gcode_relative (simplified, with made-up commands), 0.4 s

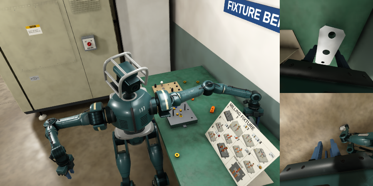R 271 -429 67, -1 0 -100, -95 32 1, 27. L 180 792 57, 25 -6 -97, 23 97 -1, 58. Base. Camera 1029 -29 1085, -82 8 -57, 17 98 -11

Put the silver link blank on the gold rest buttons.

T2 G91 G1 X0.5 Y-0.2 Z75.6 A0.0 B0.0 C0.0 S48.0
